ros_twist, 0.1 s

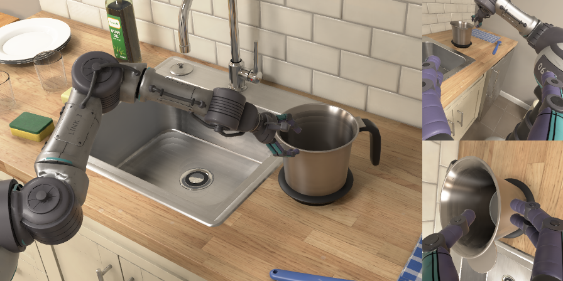R 209 -608 194, 17 -74 -65, -69 38 -61, 30, tips 0 -21 96, 8 20 97, -8 20 97. L 313 91 323, -29 -95 -7, -95 28 11, 83, tips 0 50 96, 8 -49 97, -8 -49 97. Camera -745 -379 934, 80 -6 -60, -14 -99 -8

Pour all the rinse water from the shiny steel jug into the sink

right_twist: {linear: {x: 0.005, y: -0.030, z: -0.070}, angular: {x: 0.00, y: 0.00, z: 0.00}}
right_gripper: {position: 0.030}
right_thumb: {thumb_x: 0.000, thumb_y: 0.000, thumb_z: 0.000}
right_index: {index_x: 0.000, index_y: 0.000, index_z: 0.000}
right_middle: {middle_x: 0.000, middle_y: 0.000, middle_z: 0.000}
left_twist: {linear: {x: 0.000, y: 0.000, z: 0.000}, angular: {x: 0.00, y: 0.00, z: 0.00}}
left_gripper: {position: 0.083}
left_thumb: {thumb_x: 0.000, thumb_y: 0.000, thumb_z: 0.000}
left_index: {index_x: 0.000, index_y: 0.000, index_z: 0.000}
left_middle: {middle_x: 0.000, middle_y: 0.000, middle_z: 0.000}
